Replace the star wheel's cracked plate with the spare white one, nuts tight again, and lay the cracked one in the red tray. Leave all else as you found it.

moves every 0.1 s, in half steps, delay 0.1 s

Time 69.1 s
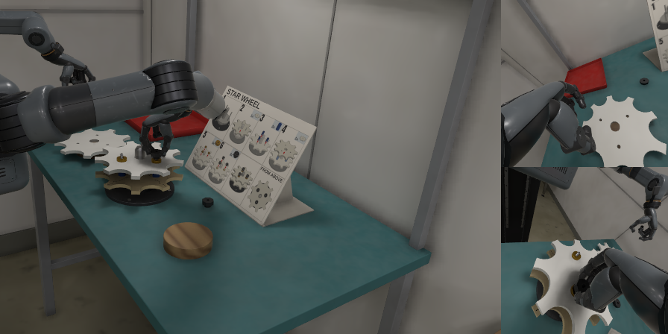C524 R444631565500600500403500524024t517527623i525568625m506568624r487541559e465561477 L369616634512599493448500414021t517479607i526428609m506456575r487460567e265566590

R501496499500386500500r500501499
R501496499500386500500e467502595
R501496499500386500500
R501496499500386500500
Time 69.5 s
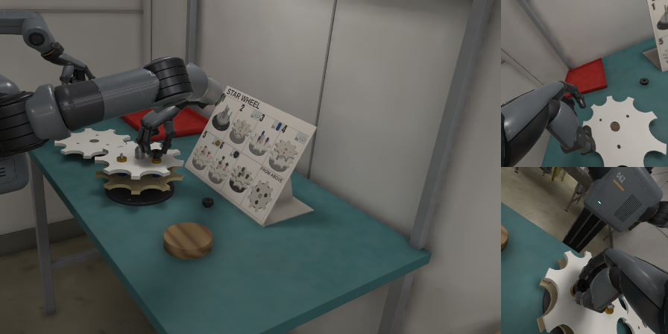C524 R445631566499600500419500442024t516527623i525567625m506568624r487542557e460564498 L369616634512599493448500414021t517479607i526428609m506456575r487460567e265566590

R501496499499386499500
R500496500500384497500e462462538
R500496500500384500500e460444525
R501496499500386500500
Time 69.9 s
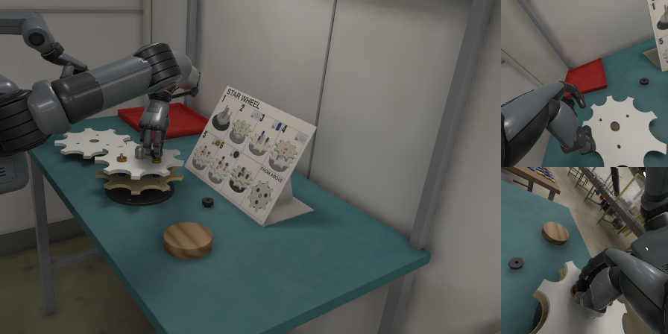C524 R444631566500600500492500400024t516527623i525567625m506568624r487542557e453561510 L369616634512599493448500415021t517479607i526428609m506456575r487460567e265566590

R503496500500386500500
R503496500500386500500e490450476
R501496499500386500500
R501496499500386500500
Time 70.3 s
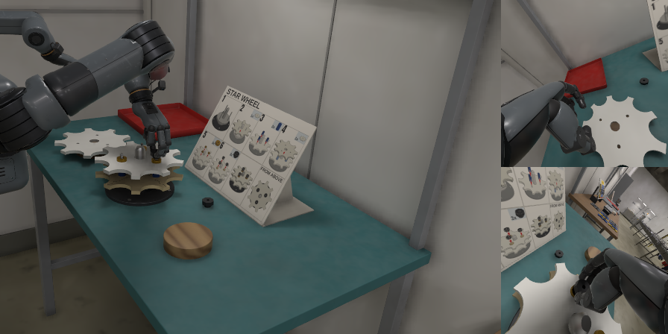C524 R444631566500600500572500430024t516526623i525566625m506567624r487542557e448550508 L368616634512599493448500415021t517479607i526428609m506456575r487460567e265566590

R501496499499386501500
R501496499500386503500
R501496499501386501500
R501496499501386501500
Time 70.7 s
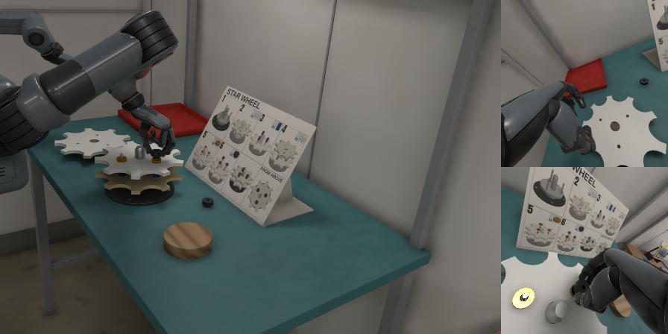C524 R444631566500600499600500499024t516526623i525566625m506567624r487542557e452543495 L368616634512599493448500415021t517479607i526428609m506456575r487460567e265566590

R501496499501386501500 L500500500
R501496499500392503500
R500500497500402503500
R500502497501414504500 L500500500
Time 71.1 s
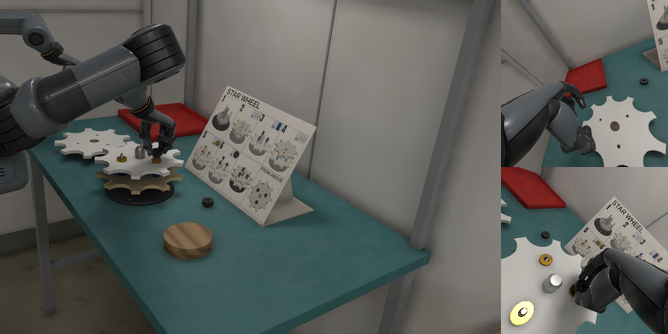C524 R444630566501600499567500574024t517526623i525566625m506567624r487542557e459545473 L368616634512599493448500415021t517479607i526428609m506456575r487460567e265566590

R500502497501426504500
R501500499501450504500e507522470
hold
hold
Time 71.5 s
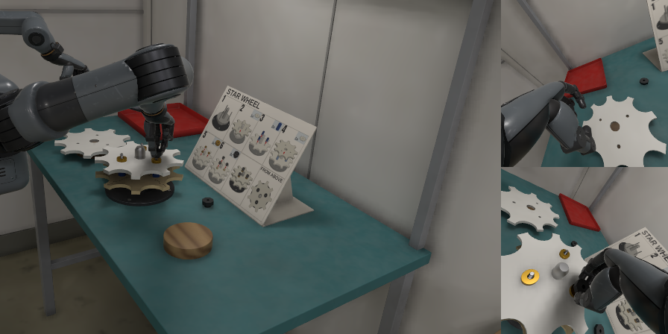C524 R444630566501600499519500598024t517526623i525567625m506567624r487542557e462551462 L368616634512599493448500415021t517479607i526428609m506456575r487460567e265566589

hold
R501498499
R501486499
R499470504500502500500
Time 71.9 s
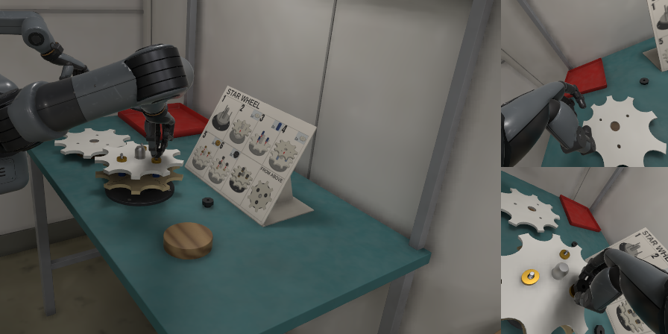C524 R444630566500600500518500598024t517526623i525567625m506567624r487542557e462551462 L368616634512599493448500415021t517479607i526428609m506456575r487460567e265566589

R491460525500512500500
R480460554500524500500
R468480587500540500500
R458498617500554497500
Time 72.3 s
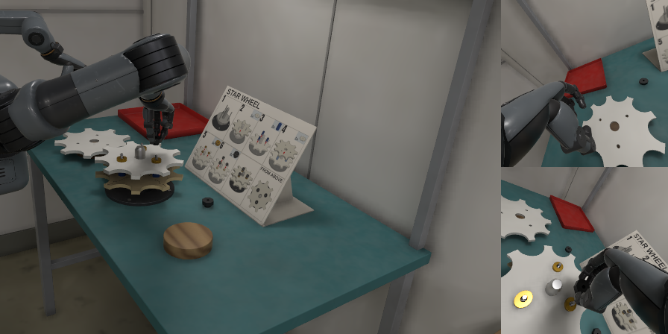C524 R441622573499600500531500595024t516526623i525566625m506567624r487542557e460548467 L369616634512599493448500415021t517479607i526428609m506456575r487460567e265566589

R454510630500560497500e439474672
R454516630501560499500e424494668
R457524624501558499500e414520658
R458538617501556499500
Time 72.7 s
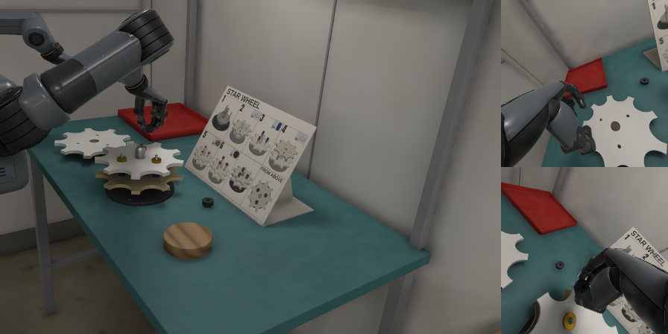C524 R433624597499600499564501577024t516526623i525566625m506567624r487542557e449543501 L368616635512599493448500414021t517479607i526428609m506456575r487460567e265566589

R465570593503546497500
R474600568503534497500 L503500500
R487614535501518499500
R497612511
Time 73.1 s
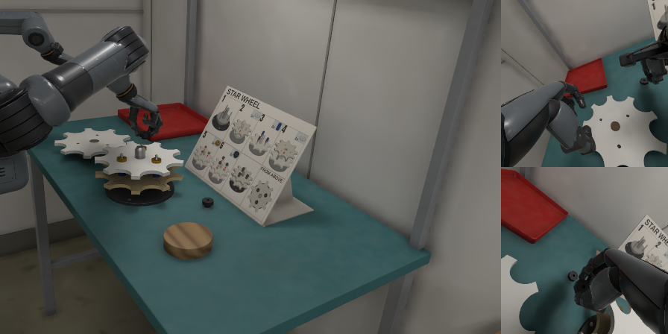C524 R425641619500600499587501549024t516526623i525566625m506567624r487542557e431557528 L368616635512599493448500414021t517479607i526428609m506456575r487460567e265566590

R501590499
R501562496 L500498497
R499542499
R500530500
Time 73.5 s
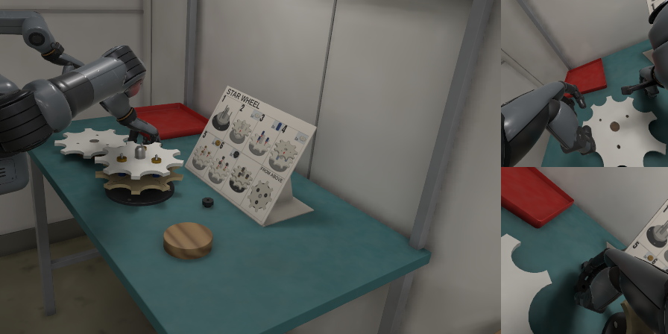C524 R425658620500600499588501548024t516526623i525566625m506567624r487542557e428569533 L369616634512599493448500415021t517479607i526428609m506456575r487460567e265566590

R499516501 L497500500
hold
hold
hold
